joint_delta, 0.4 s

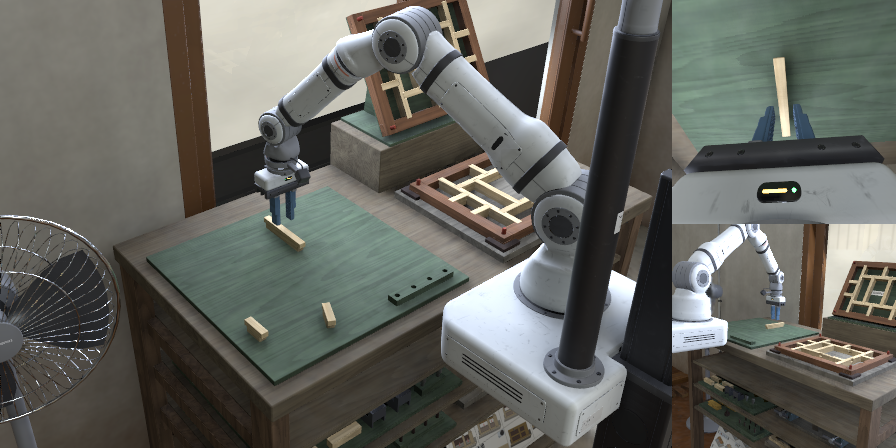R joints -15 50 84 -1 44 17, 710 164 71, 0 -1 -100, 0 100 -1, 26. Torso joints 588. Camera -490 996 996, 65 -53 -54, -63 -78 1

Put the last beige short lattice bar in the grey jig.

R500510499501487498500
